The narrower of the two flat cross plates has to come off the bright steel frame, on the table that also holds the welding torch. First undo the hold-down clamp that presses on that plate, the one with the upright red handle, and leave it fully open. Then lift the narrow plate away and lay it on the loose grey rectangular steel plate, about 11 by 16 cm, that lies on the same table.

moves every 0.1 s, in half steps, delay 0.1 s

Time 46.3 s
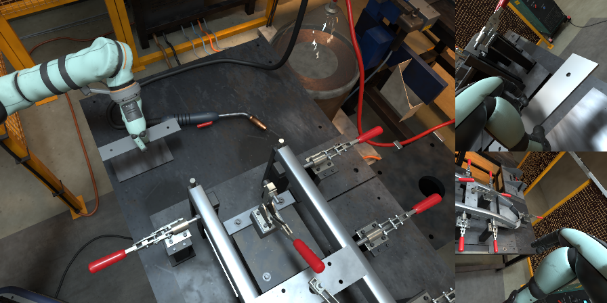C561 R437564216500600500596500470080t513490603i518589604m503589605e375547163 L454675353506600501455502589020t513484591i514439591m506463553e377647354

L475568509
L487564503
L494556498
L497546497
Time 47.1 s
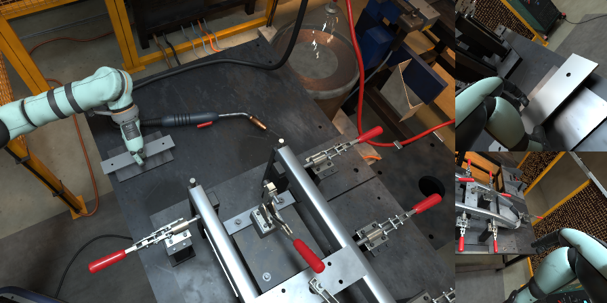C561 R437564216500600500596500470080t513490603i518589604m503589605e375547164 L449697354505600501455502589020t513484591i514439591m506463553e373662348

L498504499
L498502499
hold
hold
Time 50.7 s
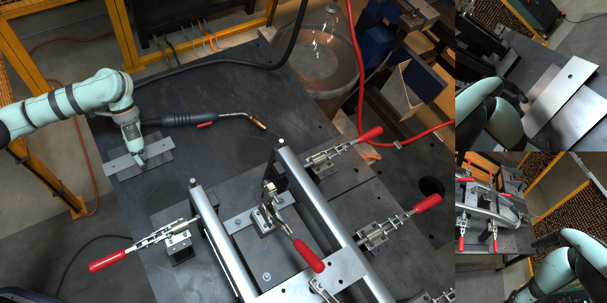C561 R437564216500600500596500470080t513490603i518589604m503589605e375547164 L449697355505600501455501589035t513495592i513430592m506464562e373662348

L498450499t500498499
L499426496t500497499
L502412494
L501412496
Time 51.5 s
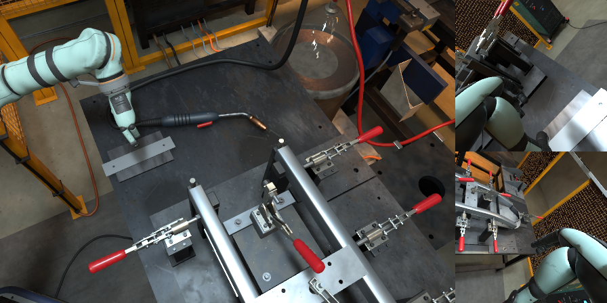C561 R437564216500600500596500470080t513490603i518589604m503589605e375547164 L449668354506600501455501589032t513492592i513430592m506464562e372644356

Le504496501
hold
hold
hold
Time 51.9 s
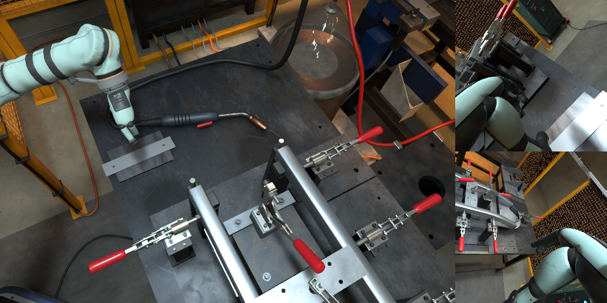C561 R437564216500600500596500470080t513490603i518589604m503589605e375547164 L449667354505600501455502589032t513492592i513430592m506464562e372644356

hold
hold
hold
hold
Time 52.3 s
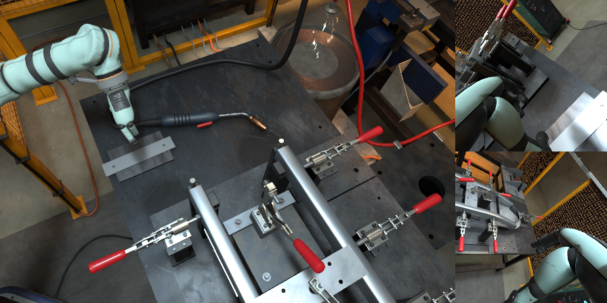C561 R437564216500600500596500470080t513490603i518589604m503589605e375547164 L449667354505600501455502589032t513492592i513430592m506464562e372644356

hold
hold
hold
hold
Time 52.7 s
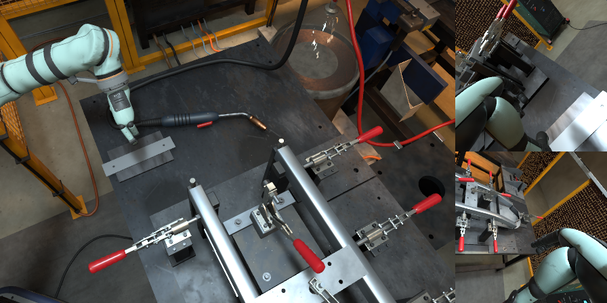C561 R437564216500600500596500470080t513490603i518589604m503589605e375547164 L449667354505600501455502589032t513492592i513430592m506464562e372644356

hold
hold
hold
hold
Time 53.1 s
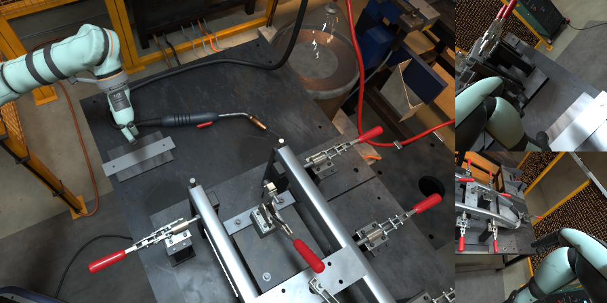C561 R437564216500600500596500470080t513490603i518589604m503589605e375547164 L449667354505600501455502589032t513492592i513430592m506464562e372644356

done
